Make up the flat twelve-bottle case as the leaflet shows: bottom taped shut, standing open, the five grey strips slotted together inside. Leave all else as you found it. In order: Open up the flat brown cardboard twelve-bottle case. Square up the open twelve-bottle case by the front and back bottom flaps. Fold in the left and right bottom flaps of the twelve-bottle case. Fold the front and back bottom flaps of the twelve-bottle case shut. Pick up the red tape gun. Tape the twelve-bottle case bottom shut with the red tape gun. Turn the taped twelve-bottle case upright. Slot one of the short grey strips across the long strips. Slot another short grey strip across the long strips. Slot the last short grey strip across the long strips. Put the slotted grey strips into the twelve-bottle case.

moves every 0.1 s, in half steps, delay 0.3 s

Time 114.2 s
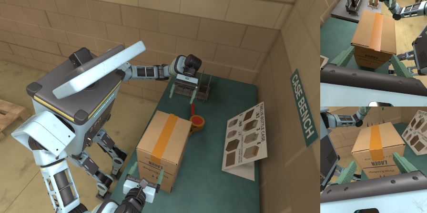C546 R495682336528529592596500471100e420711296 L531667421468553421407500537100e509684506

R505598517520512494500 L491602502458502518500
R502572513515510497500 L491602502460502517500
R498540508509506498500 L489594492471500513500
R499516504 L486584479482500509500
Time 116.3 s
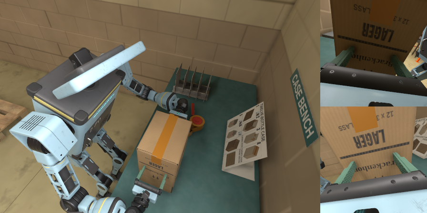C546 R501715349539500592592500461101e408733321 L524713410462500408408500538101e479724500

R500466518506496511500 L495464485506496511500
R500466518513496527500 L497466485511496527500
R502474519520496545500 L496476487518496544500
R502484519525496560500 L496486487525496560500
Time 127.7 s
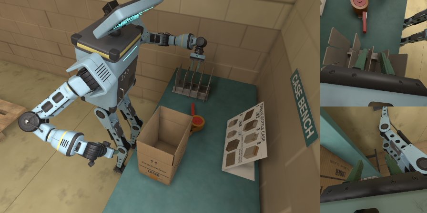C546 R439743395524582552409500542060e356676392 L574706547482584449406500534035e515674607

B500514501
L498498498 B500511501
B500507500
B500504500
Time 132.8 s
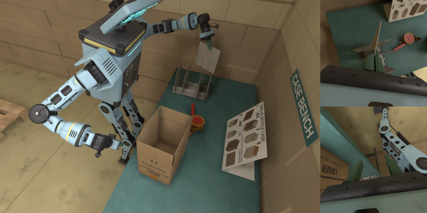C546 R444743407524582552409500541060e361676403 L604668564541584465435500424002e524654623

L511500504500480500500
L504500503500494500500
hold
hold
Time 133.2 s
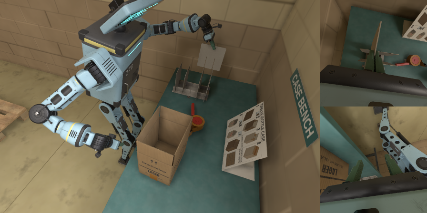C546 R444743407524582552409500541060e361676403 L610668566551584480463500407002e526655619

L502504498
L506508499
L508512500
L506518499
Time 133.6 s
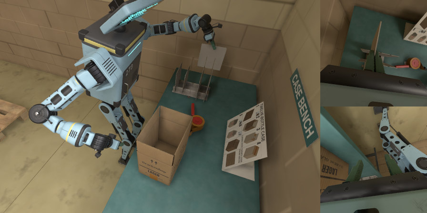C546 R444743407524582552409500541060e361676403 L610668566551584481466500406002e527655619

L502522498
L500524500
L500532500
L500544500
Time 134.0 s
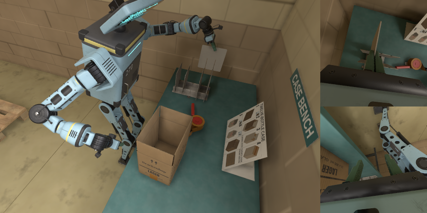C546 R444743407524582552409500541060e361676403 L612671566551584481466500406002e527656619

L500556500
L500564502
L500566502
L500562502
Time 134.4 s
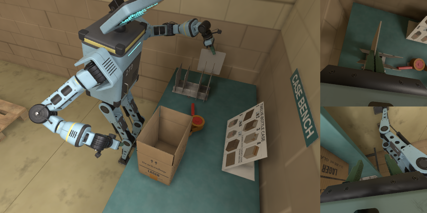C546 R444743407524582552409500541060e361676403 L612680566551584481466500406002e525658620

L500550502
L500534502
L500522500
L500516500
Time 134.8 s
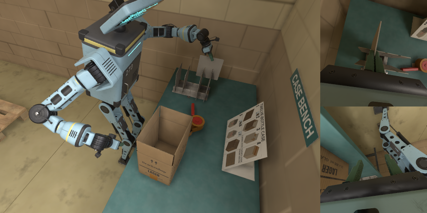C546 R444743407524582552409500541060e361676403 L612694566551584481466500406002e523663621

hold
hold
hold
L500502500
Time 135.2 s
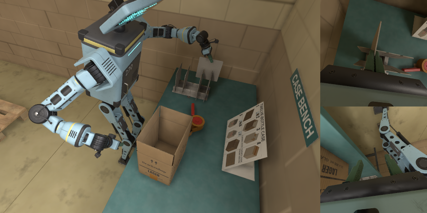C546 R443743407524582552409500541060e361676403 L612696566551584482466500406002e522664621

L500488500
L500474500
L498466498
L498478498
hold
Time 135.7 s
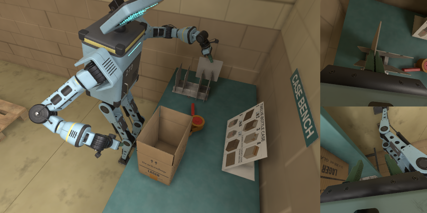C546 R444743407524582552409500541060e361676403 L612696566551584482466500406002e522664621

hold
hold
L504500501
L506500501
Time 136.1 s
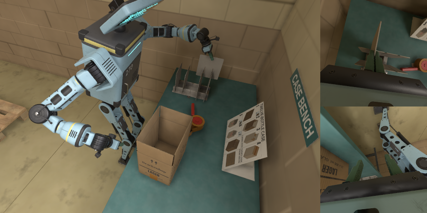C546 R444743407524582552409500541060e361676403 L612691566551584482466500406002e523662621

hold
hold
L502504500
L500510500
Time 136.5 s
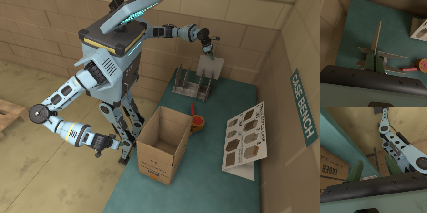C546 R444743407524582552409500541060e361676403 L612691566551584481466500406002e523663620

L500518500
L500522500
L500524500
L500524502
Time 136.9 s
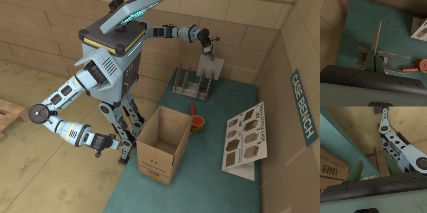C546 R444743407524582552409500541060e361676403 L613692566551584481466500406002e523663620

L500520500
L500520500
L500520500
hold
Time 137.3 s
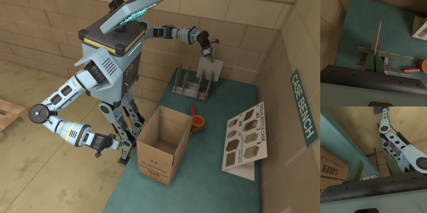C546 R444743407524582552409501541060e361676403 L613696566551584481466500406002e523664620

hold
L500506500
L500490500
L500476500
L500464498
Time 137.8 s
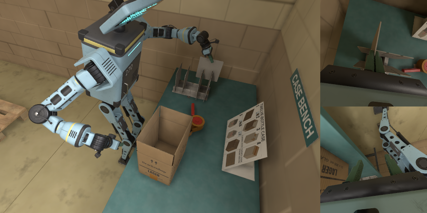C546 R443743407524582552409500541060e361676403 L613696566551584481466500406002e523664620

L498478498
hold
L500500500
hold
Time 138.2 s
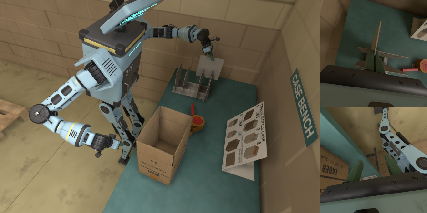C546 R444743407524582552409501541060e361676403 L613691566551584481466500406002e523663620

hold
L502500500
L504500501
L502500500498500498500
L500502500
L500506500500500500500
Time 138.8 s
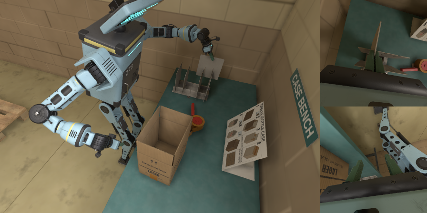C546 R444743407524582552409500541060e361676403 L613691566551584482466500406002e523663620

L500510500
L500518500
L500524500
L500526500
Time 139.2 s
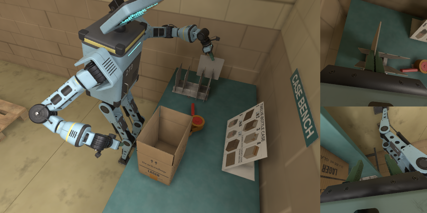C546 R444743407524582552409500541060e361676403 L613692566552583481466500406002e523663620

L500522500
L500518502e497498504
L500522500
hold
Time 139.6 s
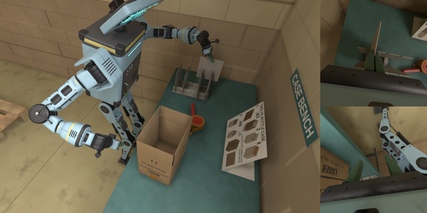C546 R444743407524582552409500541060e361676403 L613696566552583481466500406002e523665620

hold
L500522502
hold
L498520502
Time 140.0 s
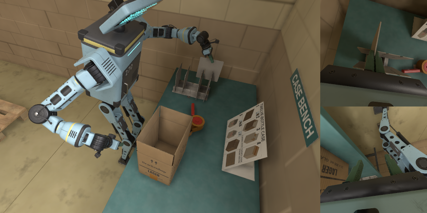C546 R443743407524582552409500541060e361676403 L613696566552583481466500406002e523664620

L500510500
L500498500500500500500
L494494501
L489494504
hold
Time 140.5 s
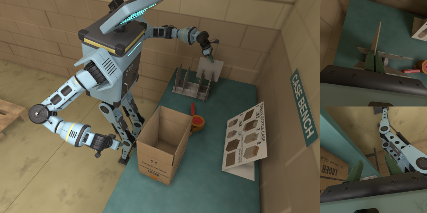C546 R443743407524582552409500541060e361676403 L613696566552583481466500406002e523664621

L498498502
hold
hold
L500502500
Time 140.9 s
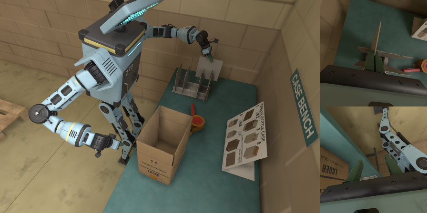C546 R444743407524582552409501541060e361676403 L612695566553583481466500406002e522663622

L498508500
L498516500
L500518500
L500518500
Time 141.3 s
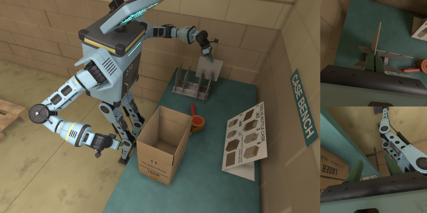C546 R444743407524582552409500541060e361676403 L612696566552583481466500406002e522663622

hold
hold
L500500500
hold
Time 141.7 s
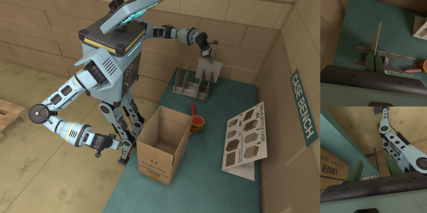C546 R444743407524582552409500541060e361676403 L612699566552583481466500406002e521664622

L500502500
L500512500
L500526500
L500542502
L500554502
L500558502
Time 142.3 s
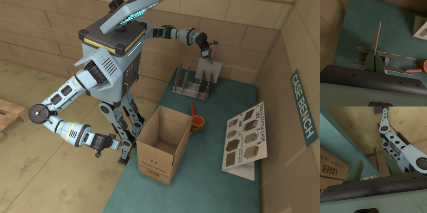C546 R444743407524582552409500541060e361676403 L612700566553583481466500406002e521665622

L500556500
L500548500
L500538500
L498526500
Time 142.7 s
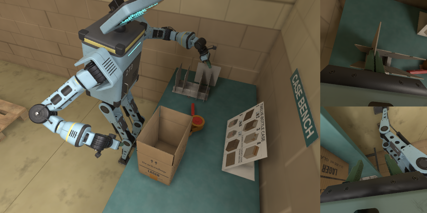C546 R444743407524582552409500541060e361676403 L612712567552583481466500406002e519669621

L498518500
hold
L500504500
hold
